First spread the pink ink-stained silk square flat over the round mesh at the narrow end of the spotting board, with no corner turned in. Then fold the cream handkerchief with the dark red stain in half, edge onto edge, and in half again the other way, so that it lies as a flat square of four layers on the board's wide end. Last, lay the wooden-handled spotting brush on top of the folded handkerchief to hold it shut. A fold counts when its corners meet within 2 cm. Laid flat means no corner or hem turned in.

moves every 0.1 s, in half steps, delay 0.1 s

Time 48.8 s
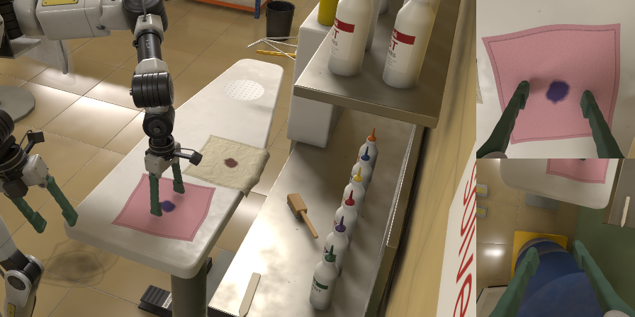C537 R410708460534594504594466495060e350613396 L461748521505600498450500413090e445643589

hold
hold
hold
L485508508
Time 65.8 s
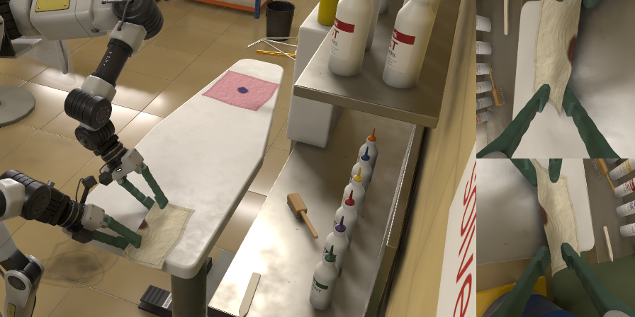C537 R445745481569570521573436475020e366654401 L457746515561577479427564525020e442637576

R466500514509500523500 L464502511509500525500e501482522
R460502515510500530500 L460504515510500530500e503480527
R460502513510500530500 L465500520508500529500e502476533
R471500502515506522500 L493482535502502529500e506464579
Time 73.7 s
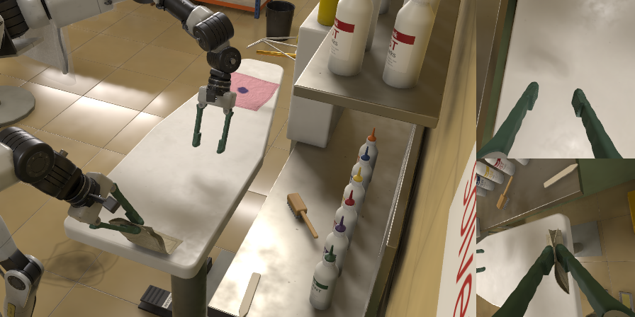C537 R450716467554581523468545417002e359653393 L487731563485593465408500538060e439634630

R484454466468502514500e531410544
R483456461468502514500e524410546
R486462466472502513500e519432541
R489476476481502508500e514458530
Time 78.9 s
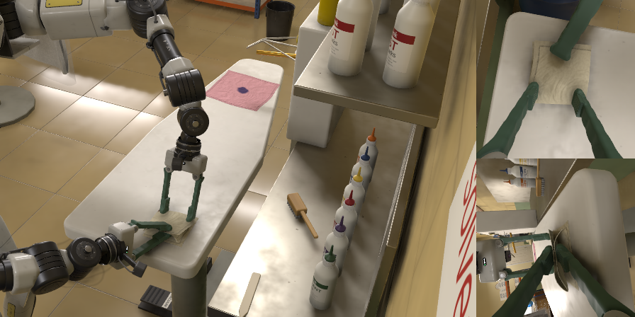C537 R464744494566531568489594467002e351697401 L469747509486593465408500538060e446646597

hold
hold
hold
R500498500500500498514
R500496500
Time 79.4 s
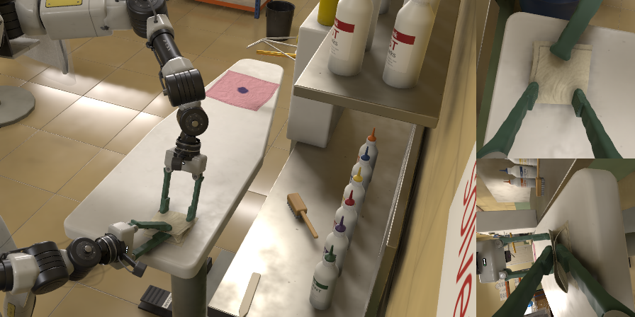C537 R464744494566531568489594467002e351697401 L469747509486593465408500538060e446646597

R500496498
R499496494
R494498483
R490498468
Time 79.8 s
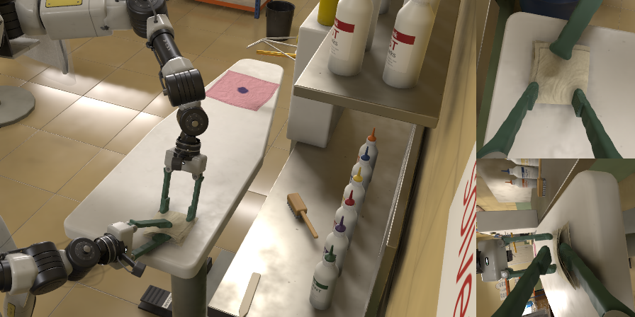C537 R464744493566531568490594467016e351697401 L469747509486593465408501538060e446646597

R480496439e473482462
R473492412 L500500502
R470480403 L501484504
R472462408500498500523 L507466509502500500497
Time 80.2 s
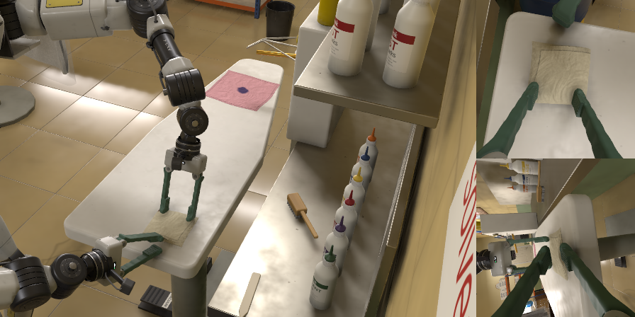C537 R459742478566531568490594467016e344693393 L469747510486593465408500538060e446646597

R474444418 L525446525
R477438428500500502534 L541436544500500500485e495456524
R484446452 L555442558e495456524
R491466473 L564456565500500502484
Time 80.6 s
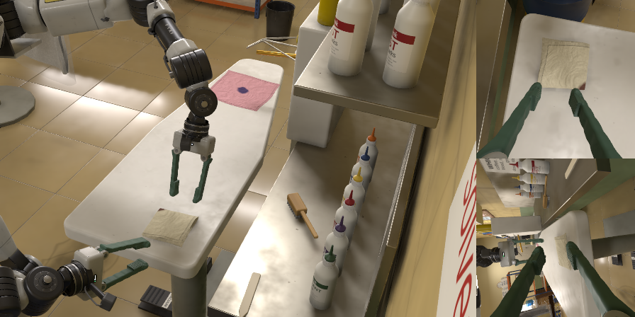C537 R454730460566531568490594467045e334684383 L475735516486593465408501538045e445639601

R497486490 L568470569
L566478567500500500491
L552486553
R500500500 L534490537
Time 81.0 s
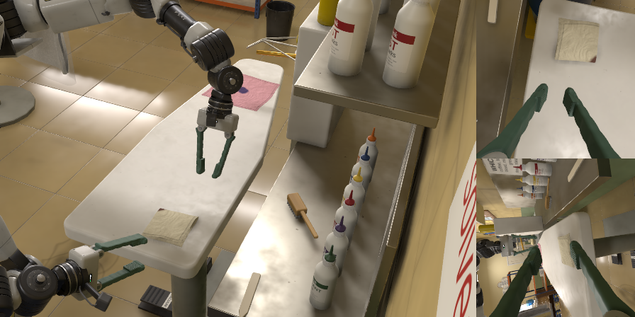C537 R453727458566532568489594467050e331681380 L490728531485592465408500538028e444634605

L516494516
L505498505
hold
hold
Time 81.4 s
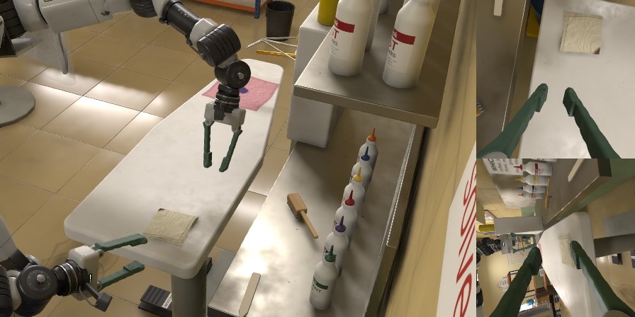C537 R453727458566531568489594467050e331681380 L493727535485593465408500538028e444634604

hold
R500498500 L500498500
R500496500e501504494 Le500500500
Re499512490 L500498500e501504504
Re500518488 Le503512506
Re500520488 Le501512508
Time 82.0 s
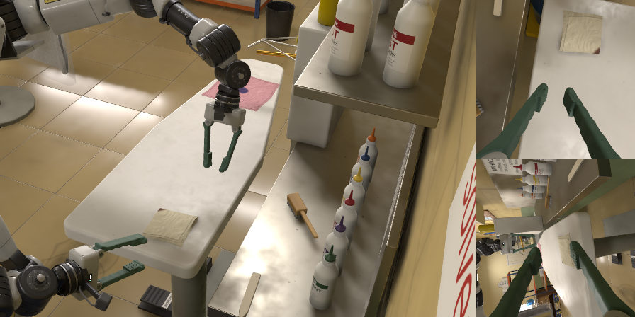C537 R453727458566532568489594467050e331683379 L493727535485593465408500538028e444634605

Re500522488 Le501516504
R500498500e500522488 Le501516504
Re501522490 L500498498e500516502
R500500500e501522490 L500502500e500516500
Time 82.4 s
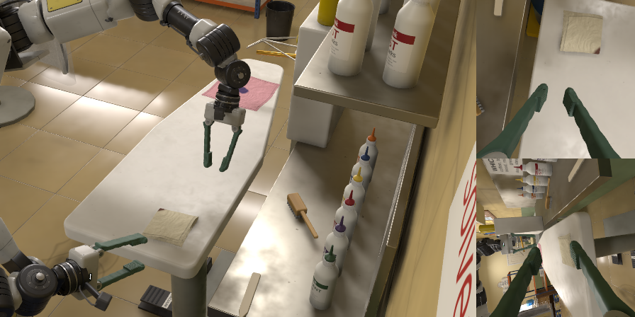C537 R453727458566532568489594467050e331688377 L493727535486593465408500538028e445638606

Re501518492 Le500514500
R500502500
Re500508498 L500500498e500506498
Le501506496
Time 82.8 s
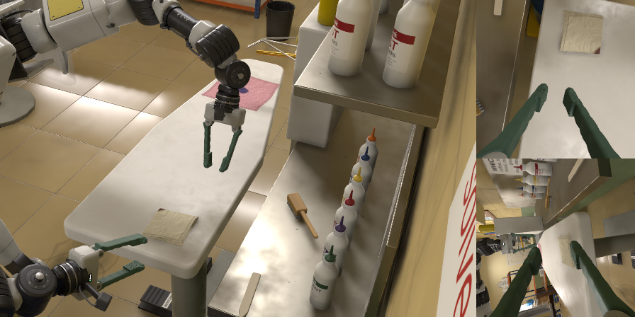C537 R453727458566532568489594467050e332691375 L493727535486593465408500538028e445641607

L498504500
hold
hold
hold
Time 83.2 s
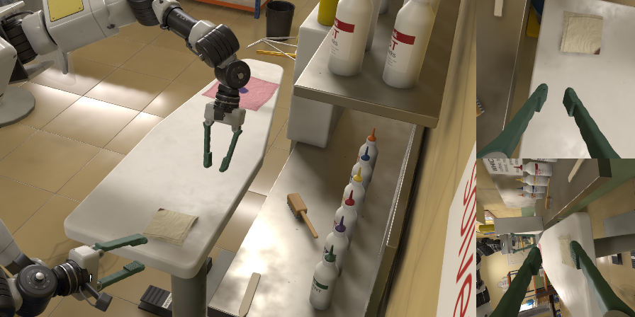C537 R453727458566531568489594467050e332692375 L493727534486593465408500538028e445641607

L516502500498496498500
L534504498495490493500
L557506493492484487500
L578506492488478482500
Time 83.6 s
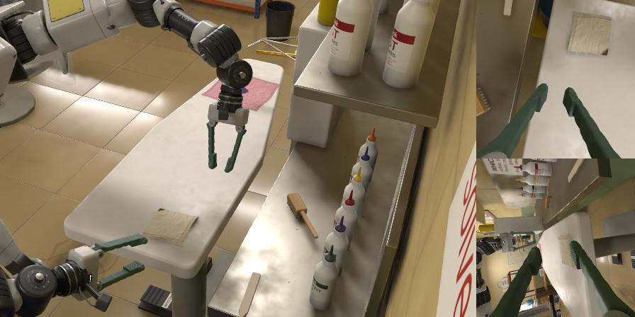C537 R453727458566531568489594467050e332692375 L498728534491592462406504534028e445642608

L586508487486474480500
L586512487486474480500
L585516483484474480500
L585518481484474480500
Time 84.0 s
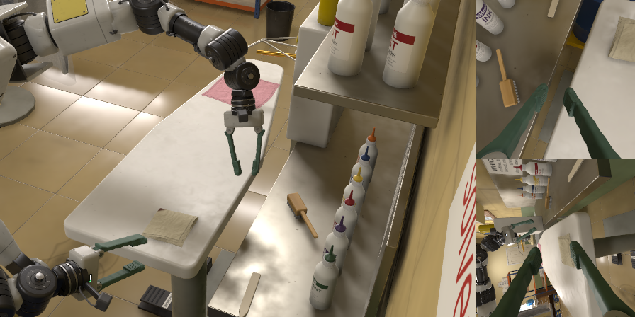C537 R453727458566532568489594467050e332692375 L516730531511588454403520515028e446649610

L581522478486474480500e504536499
L580524474484472480500
L577530470485472478500
L573536467487474478500
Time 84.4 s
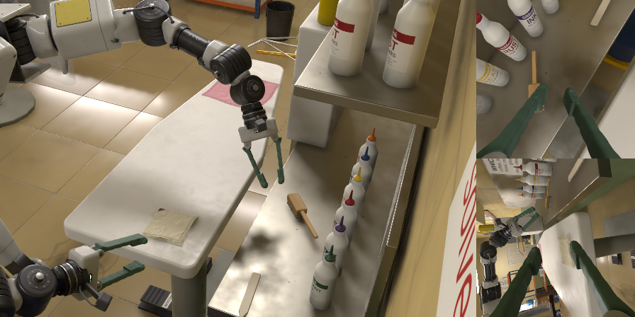C537 R453727458566532568489594467050e332692375 L534735527533580449406534492028e448657610

L565538462486478482500
L559540461488480484500
L543534467493488489500
L525526477
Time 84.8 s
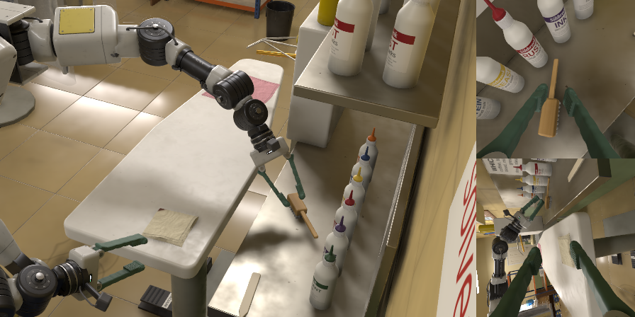C537 R453727458566532568489594467050e332692375 L548744519549571449413543475028e450669603

L512512487
hold
hold
hold
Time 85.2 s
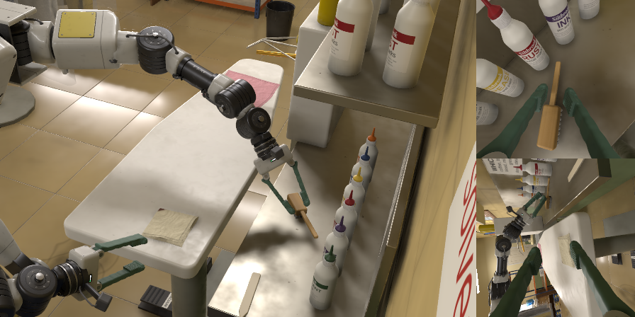C537 R453727458566531568489594467050e332692375 L550746517551570449414544474028e450673597

L509514489
L519528478
L524536471
L526536473e489530416
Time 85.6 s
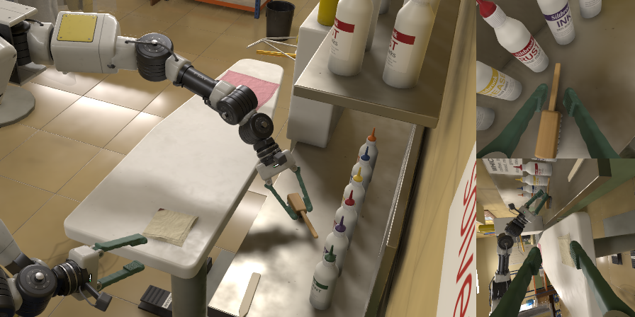C537 R453727458566532568489594467050e332692375 L553750514550570449414544475028e449675591

L523536479e484536409
L518524484
L510512487
L507506491
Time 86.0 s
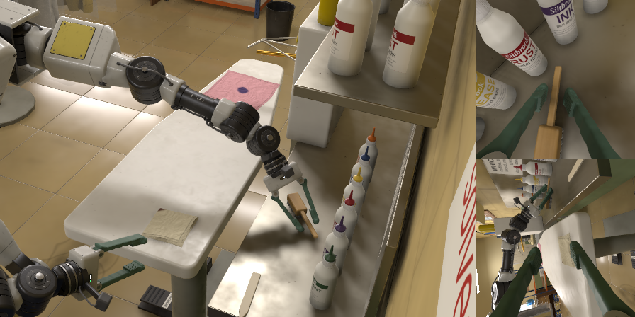C537 R453727458566531568489594467050e332692375 L557755510550570449414544475028e446683573

hold
L504506497500498498472
hold
hold
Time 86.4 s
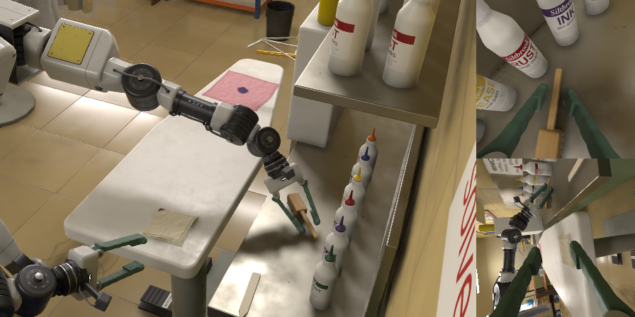C537 R453727458566531568490594467050e331692375 L557755509551570450414544474028e444686568

hold
hold
L500498502
hold
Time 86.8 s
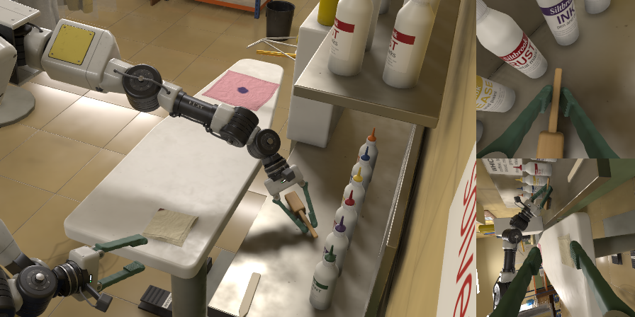C537 R453727458566531568489594467050e332692375 L558756509551570450414544474010e444687568

hold
hold
hold
hold
L500488502
